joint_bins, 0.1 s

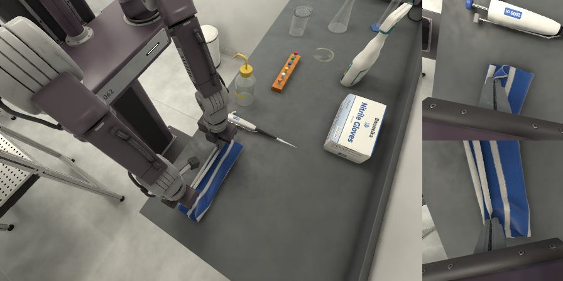R joints 6 62 97 0 21 83, 452 -231 24, 0 0 -100, 100 2 0, 2. L joints -27 67 82 0 31 -61, 449 -12 24, 0 0 -100, 100 3 0, 2. Torso joints 835. Camera 642 -250 661, -32 33 -89, 84 52 -11

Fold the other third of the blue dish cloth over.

128 128 129 128 127 128 40 128 128 129 128 127 128 39 128
